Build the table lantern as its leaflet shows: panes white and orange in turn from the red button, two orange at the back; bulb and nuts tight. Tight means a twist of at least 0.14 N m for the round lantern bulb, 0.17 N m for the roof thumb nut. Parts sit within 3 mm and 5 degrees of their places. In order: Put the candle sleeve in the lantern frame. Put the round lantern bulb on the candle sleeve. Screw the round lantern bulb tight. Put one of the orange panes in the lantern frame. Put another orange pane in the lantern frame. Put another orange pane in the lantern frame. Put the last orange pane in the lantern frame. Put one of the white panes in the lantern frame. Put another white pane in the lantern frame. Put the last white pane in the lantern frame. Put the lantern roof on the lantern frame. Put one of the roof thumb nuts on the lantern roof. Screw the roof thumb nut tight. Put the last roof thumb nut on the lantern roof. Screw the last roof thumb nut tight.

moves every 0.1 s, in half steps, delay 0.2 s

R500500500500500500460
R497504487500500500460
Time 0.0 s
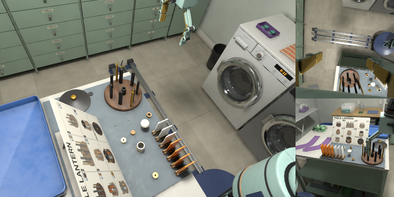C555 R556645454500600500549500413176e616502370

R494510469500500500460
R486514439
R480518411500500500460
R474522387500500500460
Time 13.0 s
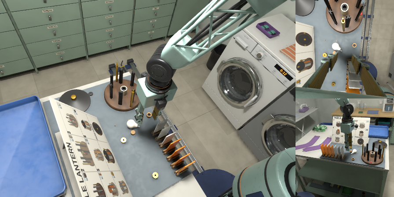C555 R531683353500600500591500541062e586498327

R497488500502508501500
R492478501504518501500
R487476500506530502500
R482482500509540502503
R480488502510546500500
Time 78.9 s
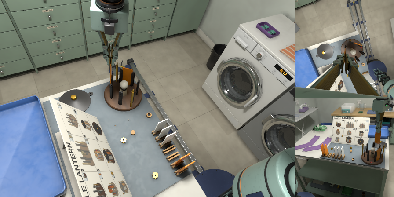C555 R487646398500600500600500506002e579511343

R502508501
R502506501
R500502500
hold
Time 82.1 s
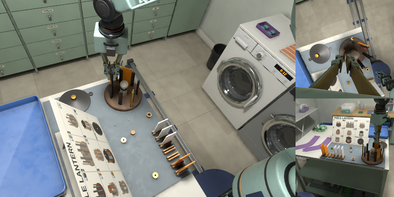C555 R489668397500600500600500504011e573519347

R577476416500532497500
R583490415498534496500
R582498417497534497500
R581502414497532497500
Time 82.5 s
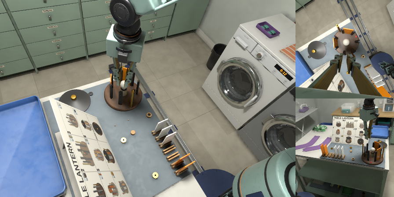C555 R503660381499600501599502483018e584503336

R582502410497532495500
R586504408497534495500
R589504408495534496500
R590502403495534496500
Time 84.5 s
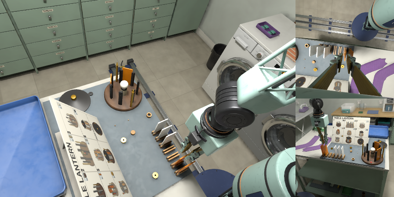C555 R568670312500600500548500412018e612476300

R501520498
R503540497
R500542497
R500528497
R501512498
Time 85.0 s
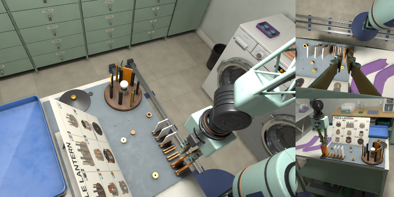C555 R568675312500600500548500412018e607479301

R500504500
hold
R500500500500500500482
hold
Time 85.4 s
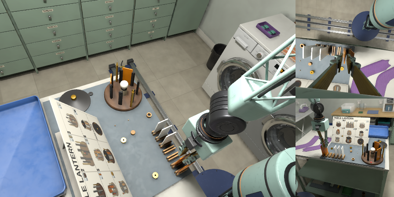C555 R568678311500600500548500412018e603481302

hold
hold
hold
hold
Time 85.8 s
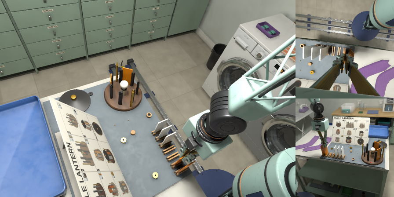C555 R568678311500600500548500412003e603481302

hold
hold
R500480500
R500456500
R500426503
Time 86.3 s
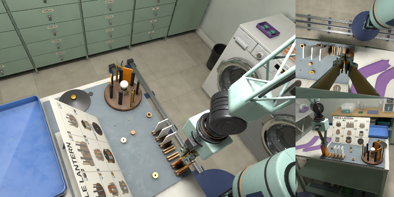C555 R568678311500600500548500412002e603481302

R494406511500504500500
R478396523498512499500
R457404540498520499500
R436422561500526497500
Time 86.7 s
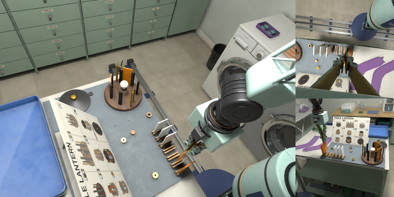C555 R567660313499600500546501411002e619473298

R422442578501532498500
R413466589501536498500
R412482594503536500500
R412488591504538501500
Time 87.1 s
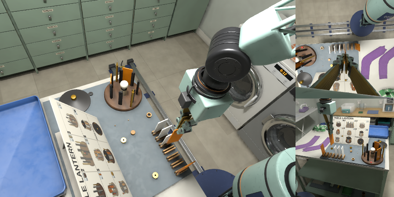C555 R553644327501600498526498404002e627470301

R412488588505538504500
R406486591505538504500
R405484596505538504500
R405486596505538504500
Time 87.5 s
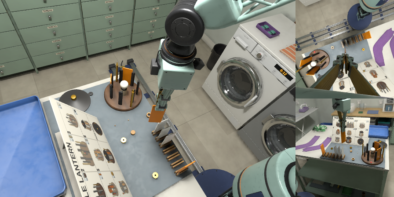C555 R534641346502600498498498400002e615477311

R407490594505538504500
R409490591505538504500
R412492588505538504500
R415504580505536504500
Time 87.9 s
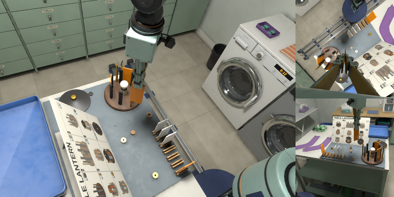C555 R514637367502600498469499405002e602486322

R422522573505532504500
R444538555505524504500
R468546536503514505500
R487536515503506505500
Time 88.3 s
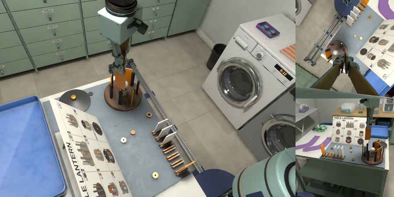C555 R497639383502600498446500416002e588499333

R496522505
hold
R500504500
hold
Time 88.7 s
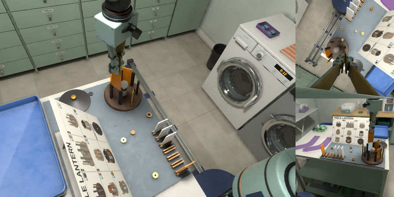C555 R494646386500600500443500418002e584504336

hold
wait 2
R498500499500502500500
R498502499
R500504500
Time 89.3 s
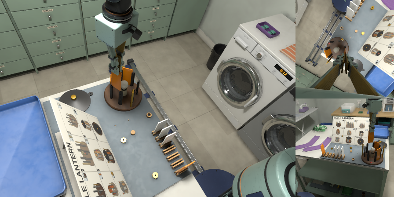C555 R494646386500600500443500418002e584503336

R500508500
R501508498
R501508498
R500508500
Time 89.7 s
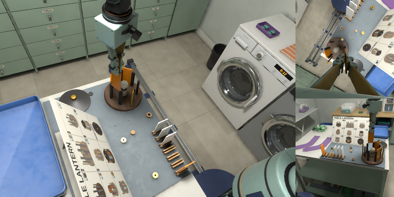C555 R494647386500600500442500419002e583504336

R500510500
hold
hold
hold
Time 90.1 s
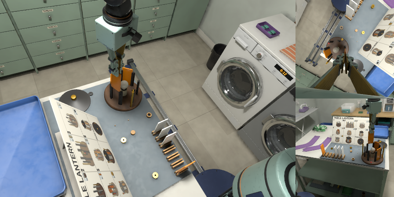C555 R494649386500600500442500419002e583504336

R501516498
R500538500
R498564499
R500580497
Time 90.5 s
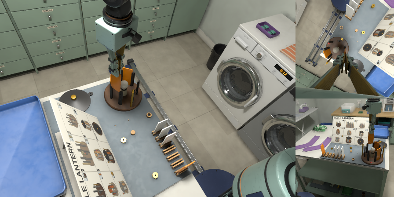C555 R494650386499600500442500419002e583505336

R500584497
R500574500
R500550500
R500530500
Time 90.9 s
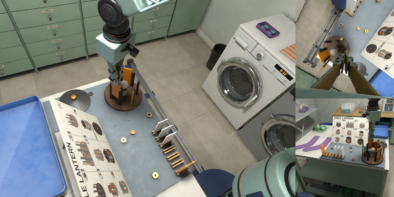C555 R494666386500600501442500418002e577511339

R501512498
hold
hold
R500500500
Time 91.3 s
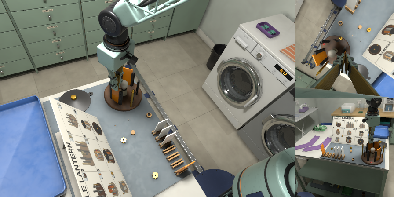C555 R494674386500600500442500418002e574515341

hold
hold
hold
R500498500500500500514
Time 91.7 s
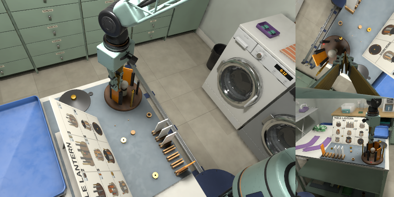C555 R494674386500600500442500418002e574515341

R500498500500500500505
hold
hold
hold
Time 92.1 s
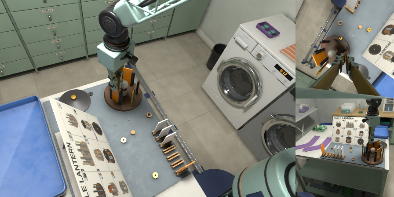C555 R494674386500600500442500418016e574515341

hold
hold
R501486498
R503466497
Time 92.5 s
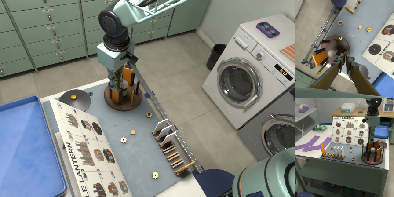C555 R494674386500600500442500418011e574515341

R522446479500492500500
R546440457500482500507
R567450431500474500500
R583470413498466499500
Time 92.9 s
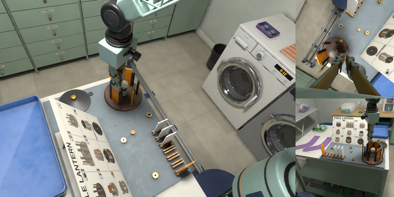C555 R497666383500600500446500416011e578510339

R592490405498464496500
R596498406498464496500
R591500409498462496500
R584498411497462495500
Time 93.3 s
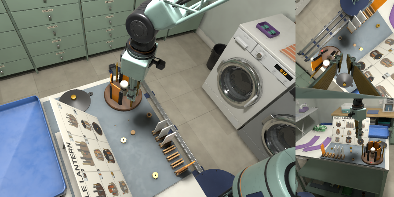C555 R515660364498600501468501405018e591494327

R583498405497464495500
R587500401497464495500
R591500399497462495500
R590500403495462496500
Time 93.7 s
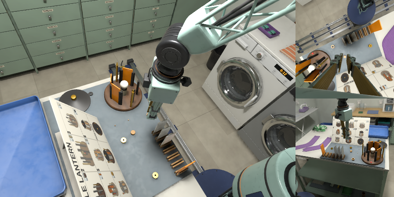C555 R534660344498600502496501400018e602484315

R592500407495464496500
R596500408497464495500
R590510411497464495500
R581520414495466496500
